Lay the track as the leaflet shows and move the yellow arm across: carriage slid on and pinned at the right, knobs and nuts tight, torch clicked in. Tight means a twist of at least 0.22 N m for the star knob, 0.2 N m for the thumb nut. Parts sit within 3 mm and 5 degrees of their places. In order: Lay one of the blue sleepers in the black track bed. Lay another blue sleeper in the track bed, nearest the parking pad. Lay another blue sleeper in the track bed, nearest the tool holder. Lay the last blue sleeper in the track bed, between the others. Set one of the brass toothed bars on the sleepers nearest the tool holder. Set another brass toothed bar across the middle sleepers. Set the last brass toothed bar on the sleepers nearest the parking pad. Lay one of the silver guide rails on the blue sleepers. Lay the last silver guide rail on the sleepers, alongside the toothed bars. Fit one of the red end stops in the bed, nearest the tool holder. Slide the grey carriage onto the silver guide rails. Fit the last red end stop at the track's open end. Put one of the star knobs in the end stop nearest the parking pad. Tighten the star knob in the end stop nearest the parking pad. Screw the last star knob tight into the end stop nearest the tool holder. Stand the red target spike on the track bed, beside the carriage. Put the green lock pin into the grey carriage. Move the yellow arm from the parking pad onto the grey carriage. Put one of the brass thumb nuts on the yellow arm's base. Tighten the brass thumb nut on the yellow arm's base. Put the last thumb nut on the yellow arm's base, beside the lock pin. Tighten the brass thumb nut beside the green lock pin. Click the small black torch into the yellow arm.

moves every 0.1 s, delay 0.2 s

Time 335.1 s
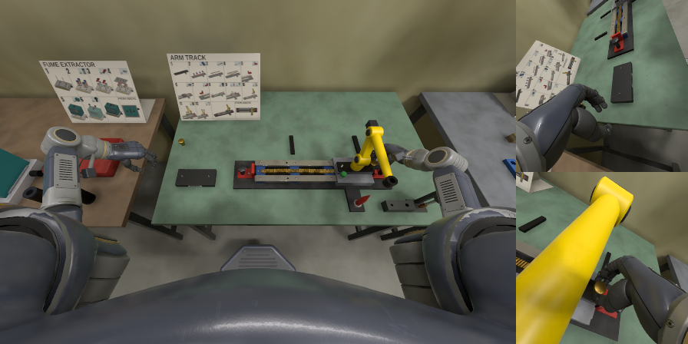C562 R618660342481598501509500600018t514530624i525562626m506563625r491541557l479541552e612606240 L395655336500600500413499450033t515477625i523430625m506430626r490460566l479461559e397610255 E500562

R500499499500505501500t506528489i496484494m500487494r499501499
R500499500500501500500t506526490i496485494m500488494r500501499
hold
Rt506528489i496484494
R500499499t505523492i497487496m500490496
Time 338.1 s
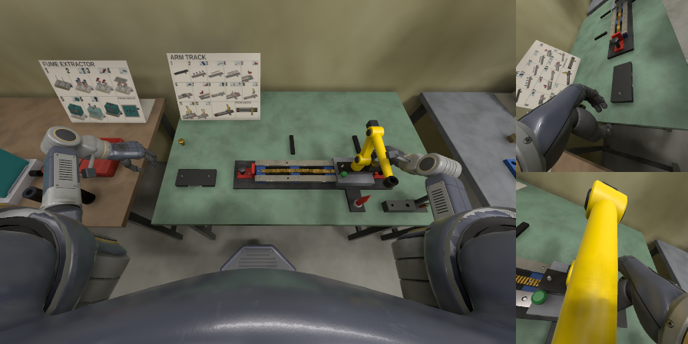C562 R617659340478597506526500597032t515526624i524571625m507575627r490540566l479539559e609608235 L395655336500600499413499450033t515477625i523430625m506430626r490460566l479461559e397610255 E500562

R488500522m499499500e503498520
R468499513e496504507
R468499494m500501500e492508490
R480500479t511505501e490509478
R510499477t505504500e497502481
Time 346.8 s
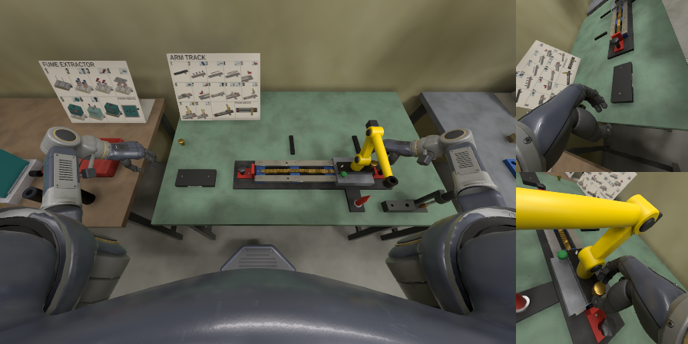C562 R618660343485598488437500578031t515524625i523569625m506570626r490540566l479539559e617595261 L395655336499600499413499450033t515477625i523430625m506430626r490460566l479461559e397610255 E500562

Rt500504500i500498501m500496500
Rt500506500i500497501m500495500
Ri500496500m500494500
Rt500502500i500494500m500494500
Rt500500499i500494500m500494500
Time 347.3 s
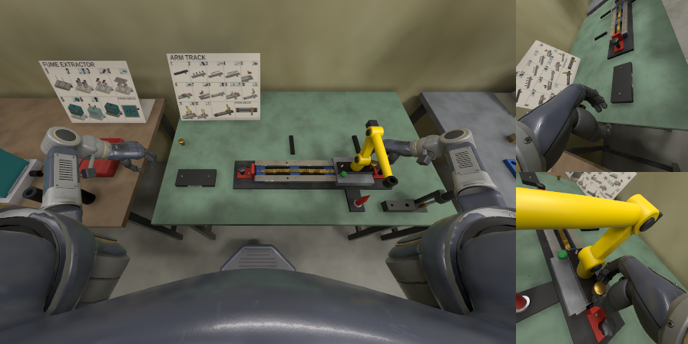C562 R618660343485598488438500578025t515527625i523567626m506566626r490540566l479539559e616595261 L395655336499600499413499450033t515477625i523430625m506430626r490460566l479461559e397610255 E500562

Ri500495500m500499500
Rt501514496i499495498m500494497r500500499l500500499
Rt503529491i498490496m499488494r500500497l500500497
R500500498500501500500t503533488i498488495m499486493l501500497
R500499498500509500500t503527490m499487494r500500497
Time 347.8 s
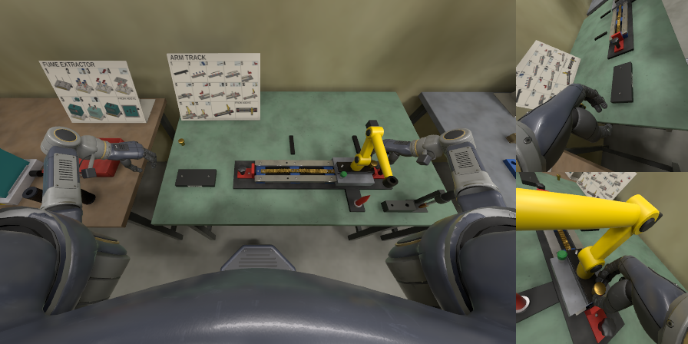C562 R618660343485598488438500578020t515528624i523563626m506563626r490540566l479539559e617595261 L395655336499600499413499450033t515477625i523430625m506430626r490460566l479461559e397610255 E500562

R500500498500519500500r500500497l501501498
R500500498500524500500t504526491l501500498
R501499499500524500500t506529489i498486495m500485493r500500497l500500498
R501500499500524500500t509532487i497484494m500482491r500500497l500500498e498506476
R501500499500525500500t511535484i497483493m499480490l500500498
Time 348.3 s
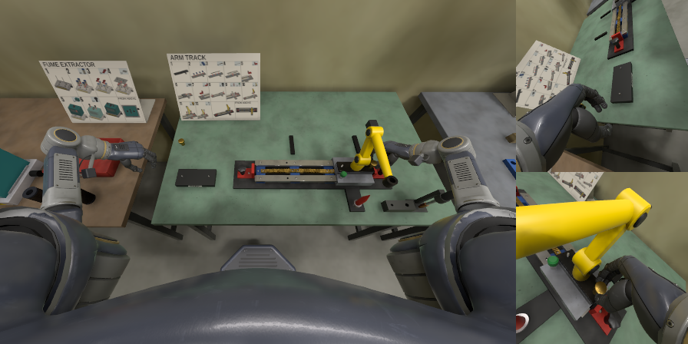C562 R618660343482598492462500592017t510531623i524562625m505564626r490540561l479540555e616599253 L395655336500600500413499450033t515477625i523430625m506430626r490460566l479461559e397610255 E500562

R502499499500526500500t513535485m499479490r500501497l500501498
R502500499500525499500t516534485i497485494l500501498
R502500499501525500500t518534485
R501499498501524500500m498478489r499501499l500501499
R500499498500516500500t520533485i495483493e497502493
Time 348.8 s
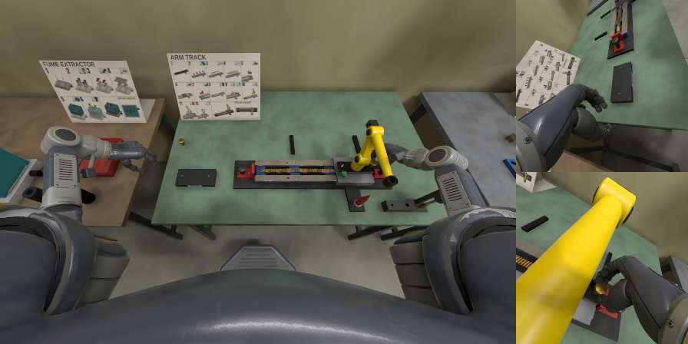C562 R618660343481598501507501600015t505533623i526561625m508564626r491541557l479540552e614602241 L395655336500600499413499450033t515477625i524430625m506430626r490460566l479461559e397610255 E500562

hold
Rt522533484r500502499
Rt523533484i495482492
hold
Rt524534484l500501500
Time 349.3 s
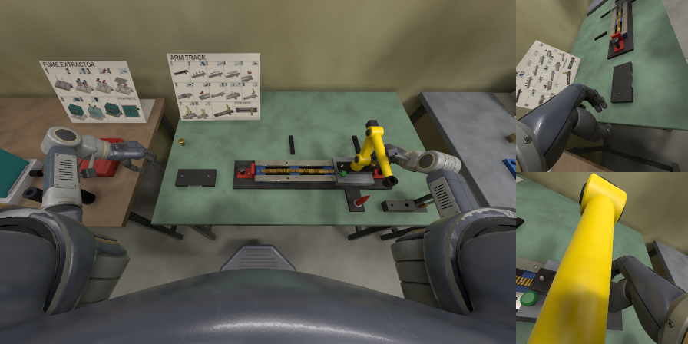C562 R618660342481598504525500597014t505533622i525561625m506563625r490542556l478541551e613604237 L395655336499600499413499450033t515477625i523430625m506430626r490460566l479461559e397610255 E500562

hold
R501498499
hold
hold
Rt514520493i498489496m500489495
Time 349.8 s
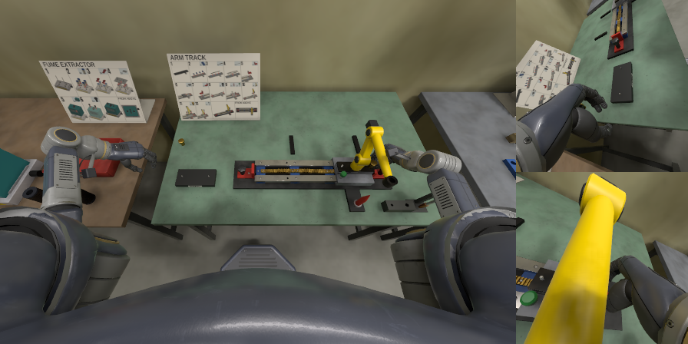C562 R618660342481598504524500597014t506533623i524562625m506562625r490543556l478542551e613603237 L395655336499600499413499450033t515477625i523430625m506430626r490460566l479461559e397610255 E500562

Rt501502500i500499500m500499500
Rt500499500i500501500m500501500
Rt500498500i499503500m500503500
Rt501497500i499503500m500504500
Rt503492500i500506500m500507500r500499502l500499501
Rt507492501i500506500m500504500r500497503l500498503
Rt507495501i500503500r500498506l501498506
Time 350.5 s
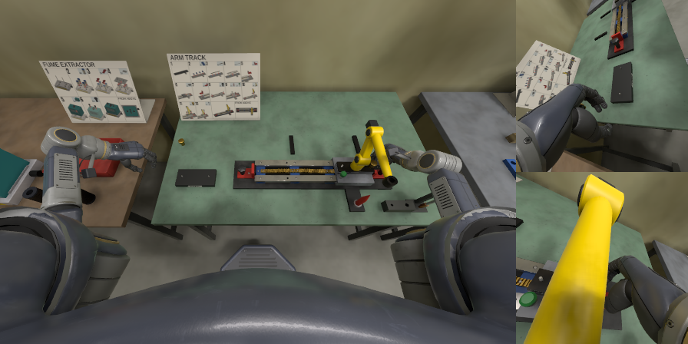C562 R618660343481598505525500597021t505530623i524566626m506566625r490543556l478542551e613603237 L395655336499600500413499450033t515477625i523430625m506430626r490460566l479461559e397610255 E500562

Rt506499501r500499504l501499503
Rr500500503l501498503
R500500499500493500500r500500502l501499503
R500501499500477500500t501501500r500500502
R500500500500465500500r500500502l500500502
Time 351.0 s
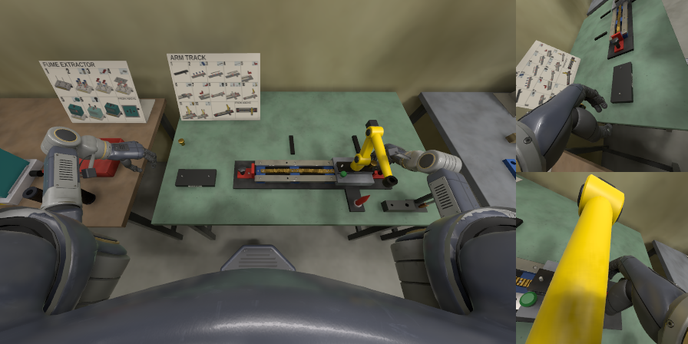C562 R618660343481598505526500597032t514523624i524570626m506570625r490541562l479540556e613604237 L395655336499600499413499450033t515477625i523430625m506430626r490460566l479461559e397610255 E500562

R501499501500461500500r500500502l500500501
R500499501500460501500r500500502l500500501
R499499501501459501500r500500502
R499498500501465500500
R499498500501481500500
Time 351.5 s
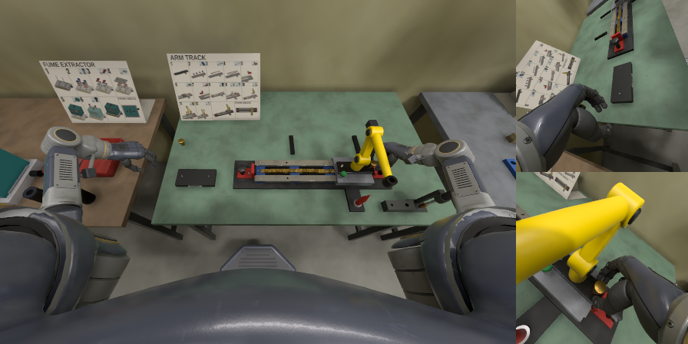C562 R618660342482598492466501594031t514524624i524570626m506570625r490540565l479539559e616599250 L395655336499600500413499450033t515477625i523430625m506430626r490460566l479461559e396610255 E500562

hold
hold
hold
Rt501504500i500494500m500495500
R500500499
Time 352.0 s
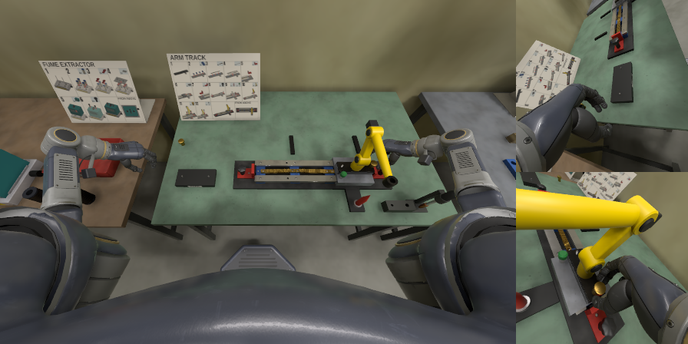C562 R618660343484598488437499578031t514524624i524570626m506570625r490540566l479539559e617595261 L395655336499600500413499450033t515477625i523430625m506430626r490460566l479461559e397610255 E500562

Rt500504500i500494500m500495500
Rt500504501i500494500m500495500
Rt500499500i500499499m500497499
Rt501511497i499494498m500495498r500500499l500500499
Rt503525490i498487495m500489494r500500497l500500498
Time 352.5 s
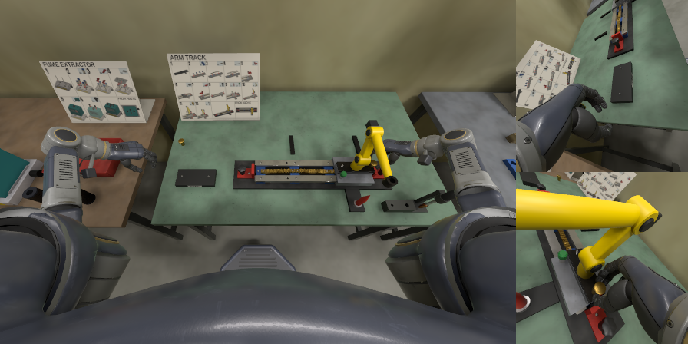C562 R618660343484598488438500578022t515527625i524565626m506565626r490540566l479539559e616596261 L395655336500600499413499450033t515477625i523430625m506430626r490460566l479461559e397610255 E500562

Rt504536484i497481493m499483492l501500497
R500499499500504500500i497481493m499483492r500500497
R500499498500514500500t504534485i497480493m500482492r500500497l501501497e503502484
R500499498500521500500r500500497
R500499498500524500500r500500497l500500498
R500499498500525500500t506534485r500500497l500500498
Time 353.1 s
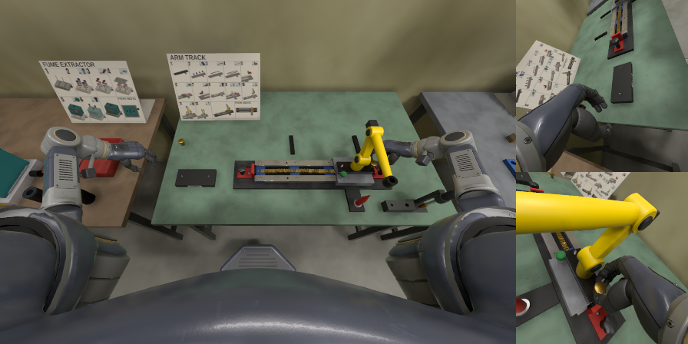C562 R618660342483598489445500584018t514530624i525563625m505563625r490540562l479539556e617596257 L395655336499600499413499450033t515477625i523430625m506430626r490460566l479461559e397610255 E500562

R501499498500525500500
R501499498500524500500t511534485i495483493m497480490r500501497l500501498e498503479
R502499499500524500500
R503499499500525500500t517533485m497478489l500501498
R503499498500526499500
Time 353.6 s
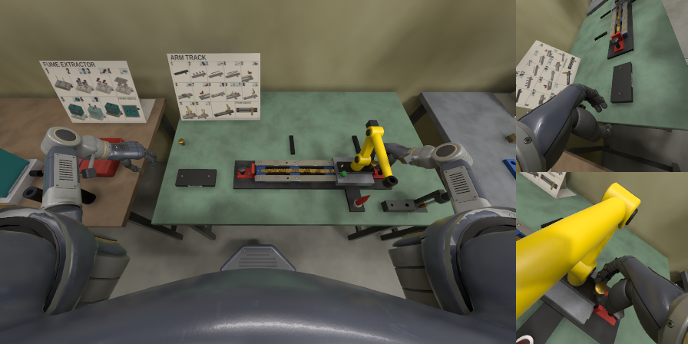C562 R618660342480598497488500599015t507532623i526560625m508565626r490540558l479540553e616600244 L395655336500600499413499450033t515477625i524430625m506430626r490460566l479461559e397610255 E500562

R504499498500522499500t522533485r499501499l500501499
R504499499501512500500
Rt525532485r499502499
hold
Rt526532485i495485493
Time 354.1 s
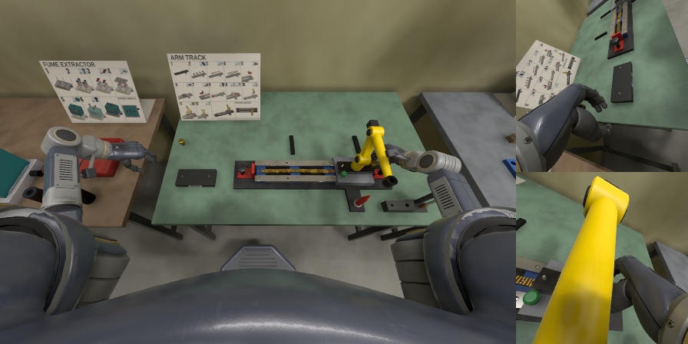C562 R618660342481598505524500597013t503534622i526558625m505565626r490542556l478541551e614602237 L395655336500600499413499450033t515477625i524430625m506430626r490460566l479461559e397610255 E500562

Rt515521493i497490496m500486494
Rt503503499i499498499m500497499r500499500
R503499499t500499500i500501500m500501500
Rt500497500i499503500m500503500
Rt501497500i500503500m500504500
Rt503494501i500507500m500506500r500500501l500499501
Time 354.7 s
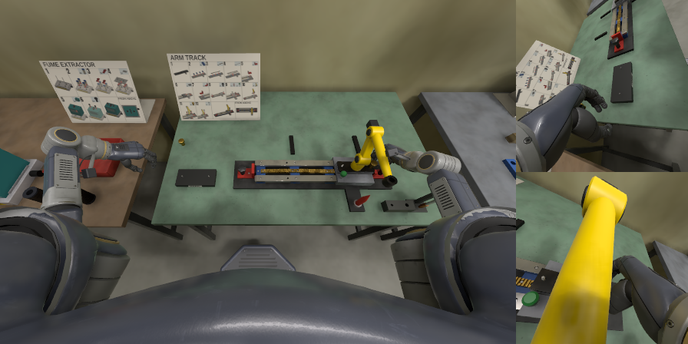C562 R618660343481598505525499597017t503532622i527560625m505566626r490542556l478541551e614602237 L395655336500600499413499450033t515477625i523430625m506430626r490460566l479461559e397610255 E500562

Rt507492502i500510500r500499502
Rt508493502i497509500m501502499r500499506l501498505
Rt508496501i497505500r500499504l501499504
Rt505499501i498501500
Rt503500501r500500502l500500504
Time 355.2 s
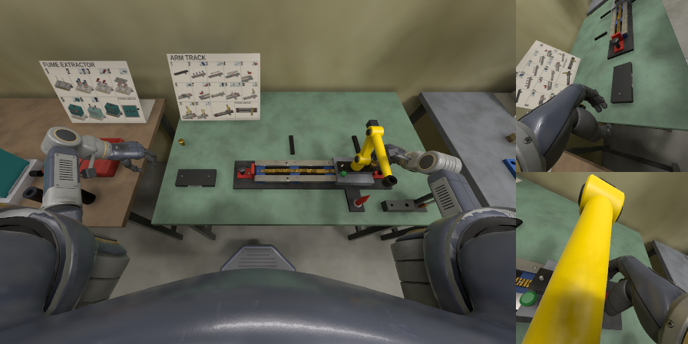C562 R618660343481598505526500597034t510523623i525572625m506572625r490541560l478540554e614602237 L395655336499600500413499450033t515477625i523430625m506430626r490460566l479461559e397610255 E500562

Ri500499500
Rt501500500r500500502
Rr500500502
Rr500500502l501500501
R500495499t501495500i500504500m500504500r500500502 L501500504501498500500t500505499i500494500m500494499
R501484498r500500502e507491499 L505502515501491500500t500507499i500492500m500492499
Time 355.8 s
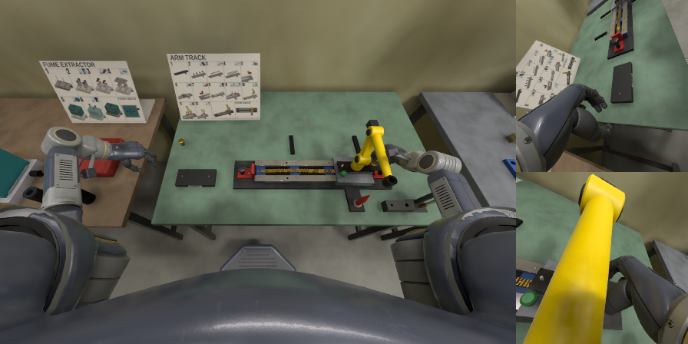C562 R618660342481598505526500597034t514523624i524571625m506572625r490541563l478539559e614602237 L395655336499600499413499450033t515477625i523430625m506430626r490460566l479461559e397610255 E500562

R503476497500497499500i500504500 L508505525500485500500t500506500m500493500
R507475494500490496500 L509505528500482500500
R511478492500485495500 L508504528500482500500
R512482491500483494500 L508504528501483500500
R511485491500483494500 L508505528501483500500e504500511
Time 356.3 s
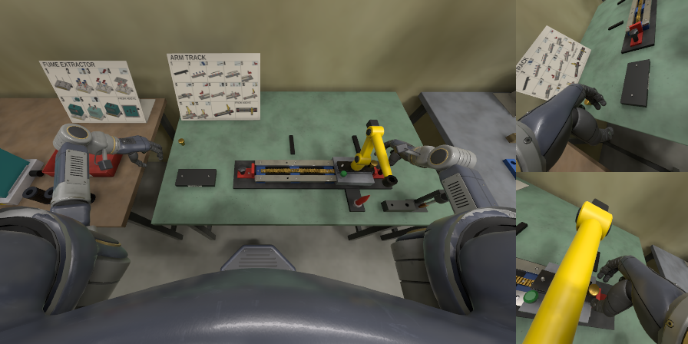C562 R619653342483598505522499598042t515518624i524575625m506575625r490541566l479539560e617597236 L397656344500600499422499437046t515484624i524423625m506423625r490460566l479461559e399612259 E500562

R511486491500484494500 L508505528501482500500
R511486491500484494500 L508505528501482501500
R511485491500484494500 L508505528501483501500
R509488492500486495500 L508505528501483500500
R505493496500492497500e504493502 L508504529501482500500
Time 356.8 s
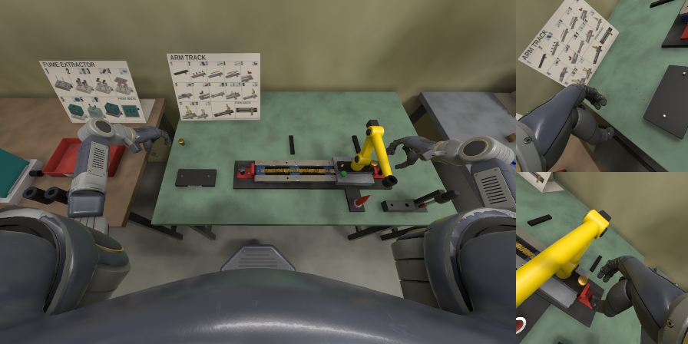C562 R627643337495600501487499599043t515518624i524576625m506575625r490541566l479539560e620591235 L402660362500600500451500413047t515484625i524422625m506422626r490460566l479461559e402612265 E500562

Re503494501 L508504528500482500500
L508504528500483500500
L507506527501483501500
L507511524501485501500
L505515519501488500500
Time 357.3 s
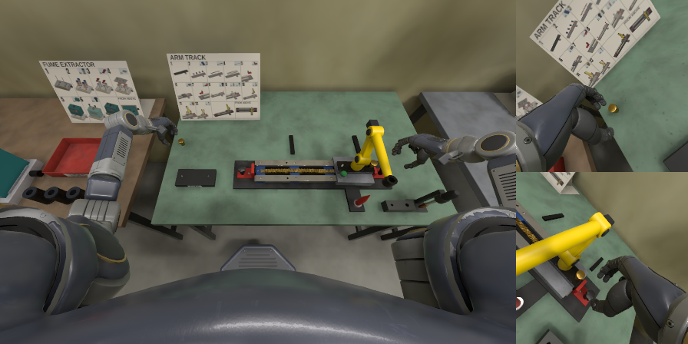C562 R629640335500600500474500597043t515518624i524576625m506575625r490541566l479539560e622588235 L406662376500600499479499402047t515484625i524422625m506422626r490460566l479461559e406610276 E500562

L502518509
R499499498 L500517501
L500509498
L499502498
hold
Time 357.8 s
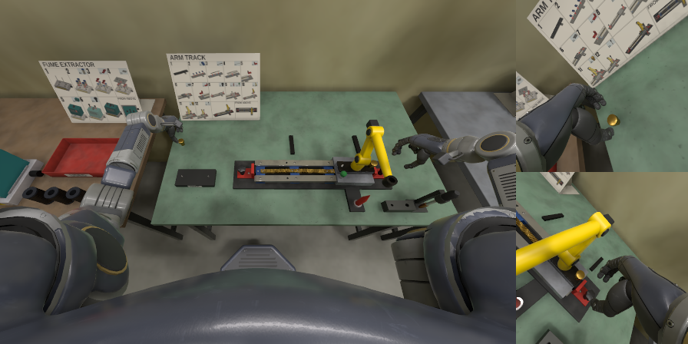C562 R629640335500600500474500597043t515518624i524576625m506575625r490541566l479539560e621588235 L409670386500600500499500400047t515484625i524422625m506422626r490460566l479461559e410610283 E500562

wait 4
L499499499
hold
R499500499
L499500499
R499499499
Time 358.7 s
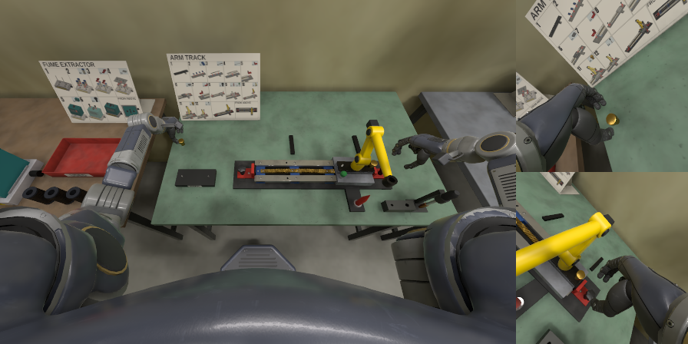C562 R629640335500600500474500597043t515518624i524576625m506575625r490541566l479539560e622588235 L409671386500600500499500400047t515484625i524422625m506422626r490460566l479461559e411610283 E500562

hold
L499506498500499500500
L499514498
L500519499
L500519499
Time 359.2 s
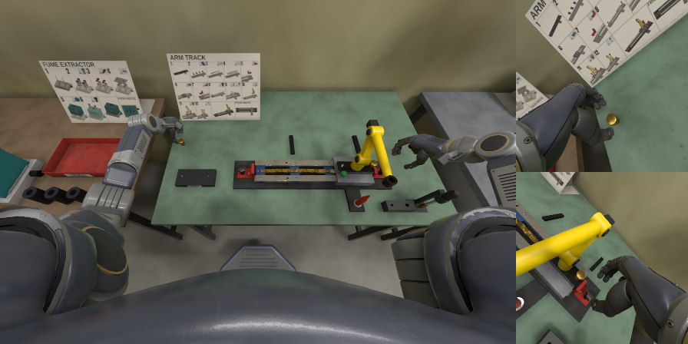C562 R629640335500600500474500597043t515518624i524576625m506575625r490541566l479539560e622588235 L409673386500600500499500400047t515484625i524422625m506422626r490460566l479461559e411610283 E500562

L500512499
hold
hold
Lt500496500i500502500m500503500
Lt500493500i500505500m500505500
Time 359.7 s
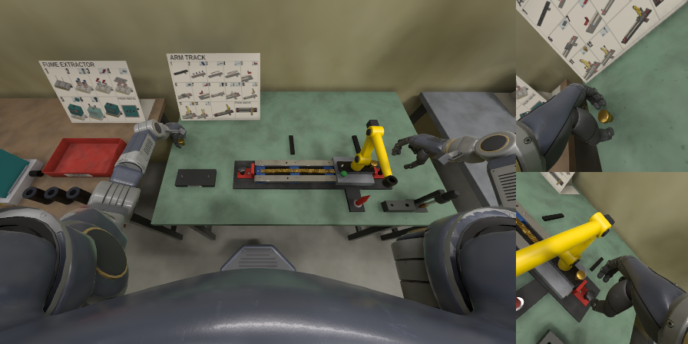C562 R629640335500600500474500597043t515518624i524576625m506575625r490541566l479539560e622588235 L409680386500600500500500400047t515484625i524422625m506422626r490460566l479461559e414610285 E500562

Lm500505500
Lt500495500i500505500m500505500
Lt500495500i500505500m500505500
Li500505500m500506500
Lt500495500i500505500m500506500
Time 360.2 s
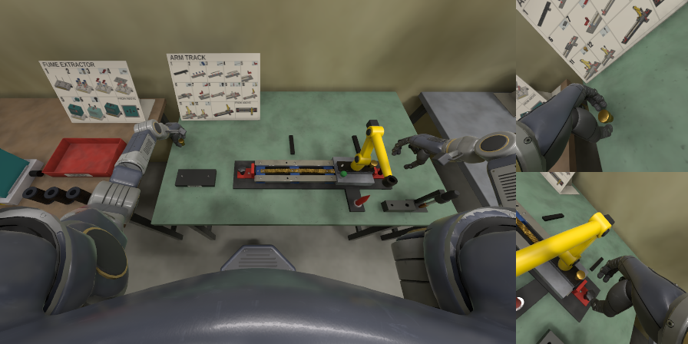C562 R629640335500600500474500597043t515518624i524576625m506575625r490541566l479539560e622588235 L409680386500600500500500400035t515477625i524427625m506427626r490460566l479461559e414610285 E500562

Lt500495500i500505500m500506500
Lt500495500i500505500m500506500
Lt500500499i500505500m500501500
Lt500497499i500501500m500503499
Lt501486496i499504498m500507497r500500498l500500499
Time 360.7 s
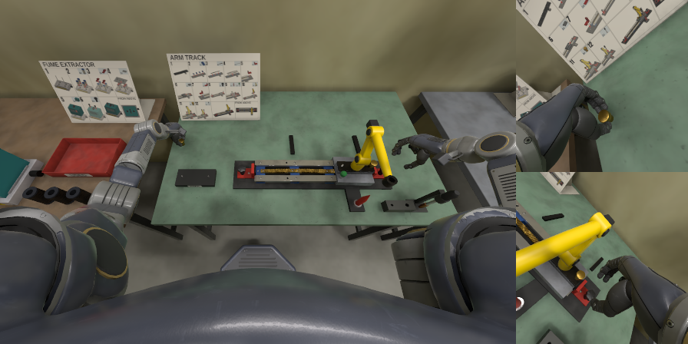C562 R629640335500600500474500597043t515518624i524576625m506575625r490541566l479539560e622588235 L409680386500600500500500400023t515472625i524434625m506434626r490460566l479461559e413610285 E500562

Lt502476493i499508497m500511495r500500497l500500497
Lt503472490i498511496m499513494l501500497
Lt502474490r500500497
Lt502475491i498512497r500500497l501499498
Li499512496l501500498
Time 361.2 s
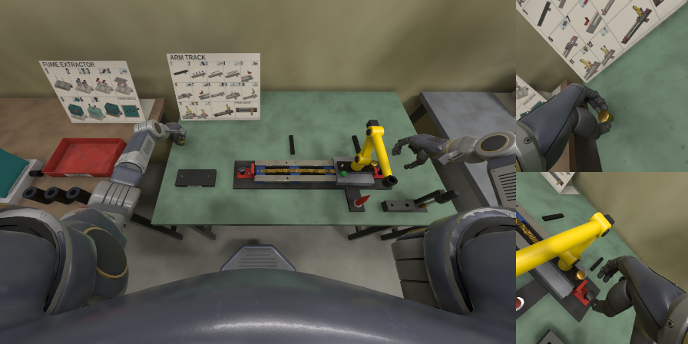C562 R629640335500600500474500597043t515518624i524576625m506575625r490541566l479539560e622588235 L409680386500600500500500400020t516470624i524436625m507436626r490460564l479461557e414610285 E500562

L499495499r500500497l500500498
L499489499t501476491l500500498e494496500
L500484499t501477492i498510497r500499497l500500498
L500480499t500483495i498507498m500510496l500499498
L499485498t501480494i498508498m500511496r500499498l500499498
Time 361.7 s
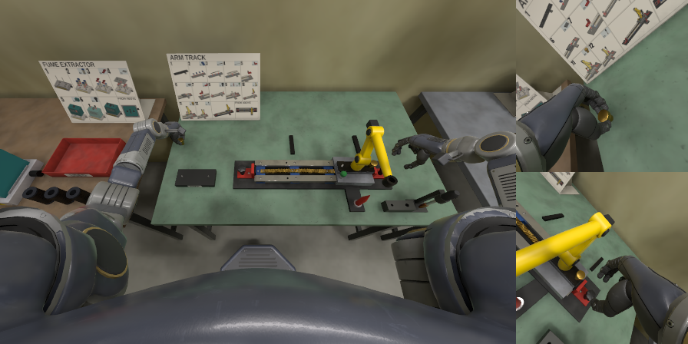C562 R629640335500600500474500597043t515518624i524576625m506575625r490541566l479539560e621588235 L409678386500600500500500400019t516470624i524437625m505436625r490460560l479461554e412610284 E500562

Lt501478492i498510497m500512495r500499498
L500499499t501475490i498511496m500513494l500499499
Lt501475491r499499499l500499499
Lt501476491m500514494r499499499
Lr499498499
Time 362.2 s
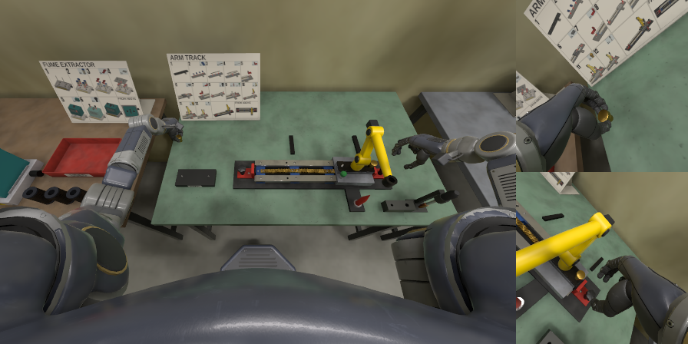C562 R629640335500600500474500597043t515518624i524576625m506575625r490541566l479539560e622588235 L409673386500600500500500400019t516469624i523436625m505436626r490459557l478459551e411610283 E500562

B500499500
B500493500
B500483500
B500473500
L505497499500500501500 B500464500
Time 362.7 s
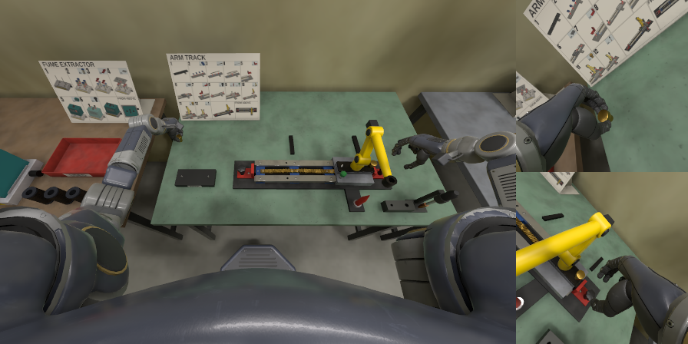C562 R629640335500600500474500597043t515518624i524576625m506575625r490541566l479539560e623588235 L409673386500600500500500400019t516470624i523436625m505436625r490457556l478458551e412609283 E500562

B500457500
B500450500
B501445500
B501442500
B500440500
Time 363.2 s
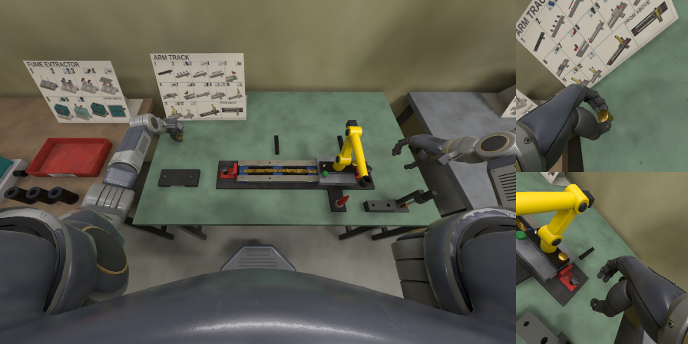C562 R629640335500600500474500597043t515518624i524576625m506575625r490541566l479539560e622588235 L409673386500600500500500400019t516470624i523436625m505436625r490457556l478459551e411609283 E500562

B500439500
B500441500
Lt500476491 B500444500
B500448500
B500453500
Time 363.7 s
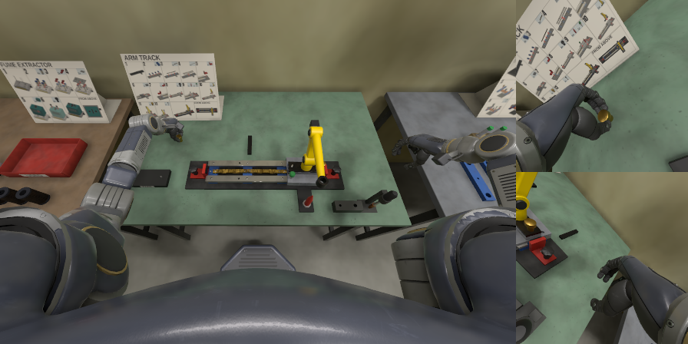C562 R629640335500600500474500597043t515518624i524576625m506575625r490541566l479539560e621588235 L408673386500600500500500400019t516470624i523436625m505436625r490457556l478459551e410609283 E500562

B500461500
B500470500
B500479500
B500488500
hold
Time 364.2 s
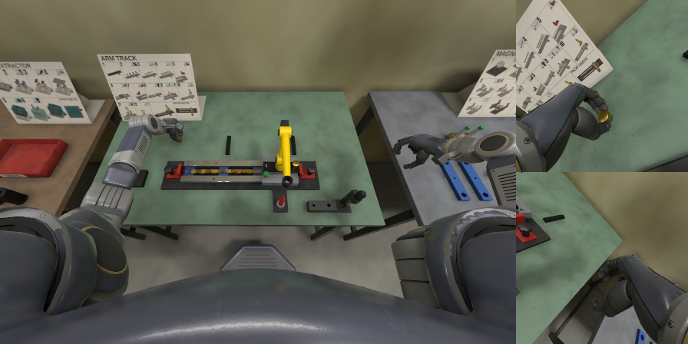C562 R628640335499600500474500597043t515518624i524576625m506575625r490541566l479539560e620588235 L408673386499600500500500400019t515470624i523436625m505436626r490457556l478459551e409609283 E500562

hold
hold
hold
L502498499
hold
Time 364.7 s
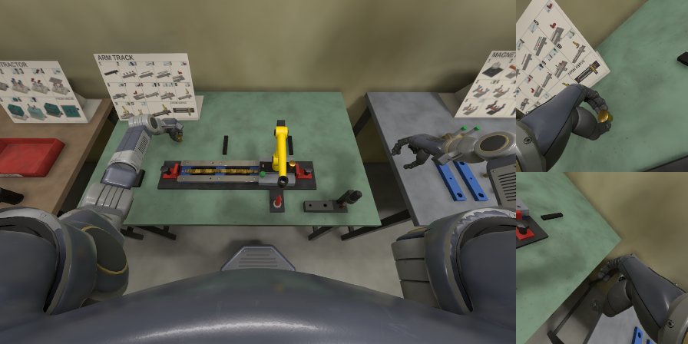C562 R629640335500600500474500597043t515518624i524576625m506575625r490541566l479539560e622588235 L408673386500600500500500400019t515470624i523436625m505436626r490457556l478459551e411609283 E500562

hold
hold
hold
L517495491500502500500
L535490483500504500500
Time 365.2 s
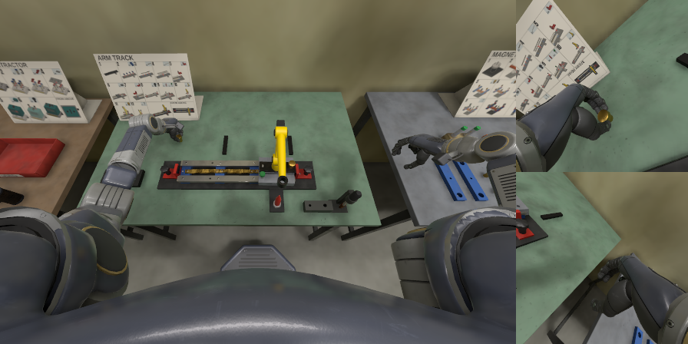C562 R629640335500600500474500597043t515518624i524576625m506575625r490541566l479539560e621588235 L409673386500600500500500400019t515470624i523436625m505436626r490457556l478459551e410609283 E500562

L543489479500505500500
L545488479500505499500
L546488479500506499500
L546488479500506500500e507509489
L546488479499506500500
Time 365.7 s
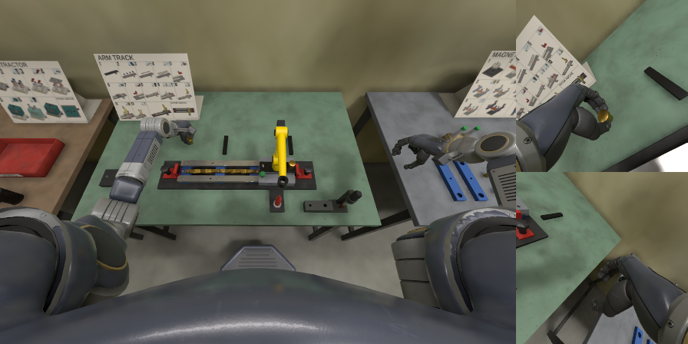C562 R629640335500600500474500597043t515518624i524576625m506575625r490541566l479539560e622588235 L424669380499600500494500400019t515470624i523436625m505436626r490457556l478459551e413616275 E500562

L546488479499506499500
L547488478500506499500
L547488478500506500500
L546488478500505500500
L546488479500505500500t499476491e508503503
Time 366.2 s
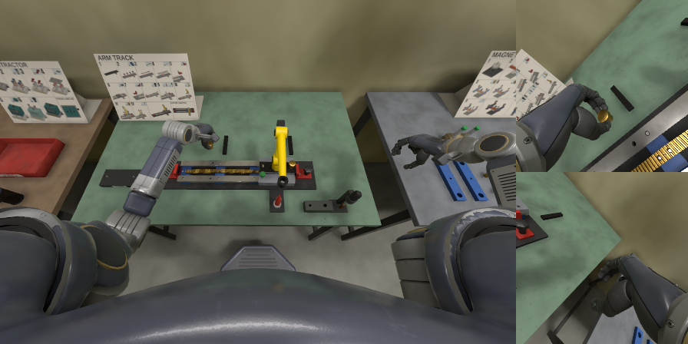C562 R629640335500600500474500597043t515518624i524576625m506575625r490541566l479539560e621588235 L452662367500600500482500402019t515470624i523436625m505436626r490457556l478459551e419622269 E500562

L546488479500506499500e506501506
L546488479499506499500
L546488478499506500500
L546488478500506500500
L546488479500506499500
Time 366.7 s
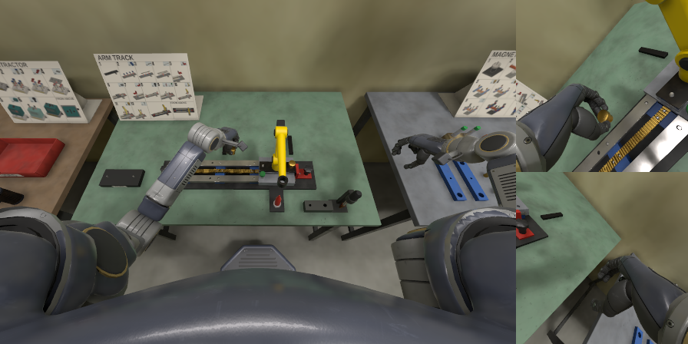C562 R629640335500600500474500597043t515518624i524576625m506575625r490541566l479539560e621588235 L478655356500600500471500404019t514470624i523436625m505436626r490457556l478459551e424624270 E500562

L544488479500505499500
L536494482500504499500e510495515
L527502487500504499500t502476492
L513509493
L503512497
